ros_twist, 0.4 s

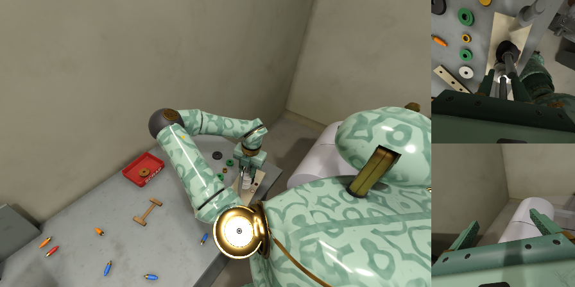R 520 -342 1007, 92 -20 -34, -21 -98 2, 110. L 415 128 915, -1 0 -100, -59 -80 0, 37. Base. Camera -115 312 1594, 72 -8 -69, -10 -99 1

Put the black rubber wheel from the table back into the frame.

right_twist: {linear: {x: 0.000, y: 0.000, z: 0.000}, angular: {x: 0.00, y: 0.00, z: 0.00}}
right_gripper: {position: 0.110}
left_twist: {linear: {x: -0.003, y: 0.007, z: 0.177}, angular: {x: 0.00, y: 0.00, z: 0.00}}
left_gripper: {position: 0.037}
cmd_vel: {linear: {x: 0.000, y: 0.000}, angular: {z: 0.000}}
